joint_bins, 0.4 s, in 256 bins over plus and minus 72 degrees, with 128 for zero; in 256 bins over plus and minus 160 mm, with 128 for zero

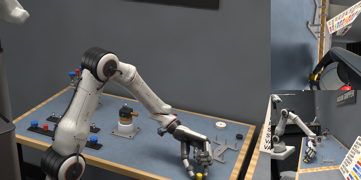R joints -3 22 116 -93 74 48, 536 -199 23, -44 -63 -65, 82 -57 0, 7, tips 21 46 177, 22 87 179, 9 62 106, -14 57 94, -30 55 84. Torso joints 405. Camera -455 -955 917, 60 69 -41, 76 -65 1

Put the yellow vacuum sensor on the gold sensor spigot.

128 128 128 128 128 128 0 129 139 124 130 117 124 128 128 124 128 128 125 128 128 125 128
